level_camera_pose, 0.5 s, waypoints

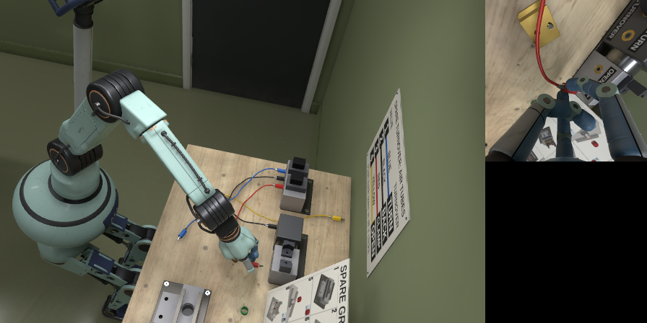R 124 1069 546, 44 90 -6, 89 -44 -12, 17, tips 0 28 101, 11 2 143, -10 0 143. Camera 1137, 7 76 64, 100 -10 0
R531767386544590494589456488017t500500500i500500500m500500500

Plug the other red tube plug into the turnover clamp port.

R535771388544590496590456494002i483497491m517498491
